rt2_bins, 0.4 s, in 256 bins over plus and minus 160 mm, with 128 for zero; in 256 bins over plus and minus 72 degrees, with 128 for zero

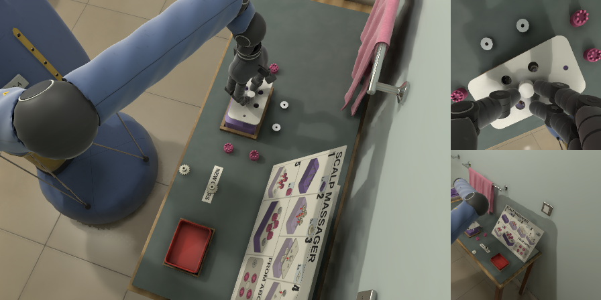R 672 272 121, 0 -1 -100, -34 -94 0, 14, tips 0 -19 177, 15 19 178, -15 16 177. Camera 942 -239 1114, -23 30 -93, 87 48 -5

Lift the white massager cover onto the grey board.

0 160 134 129 128 128 128 255 128 128 128 128 128 128 128 128 128
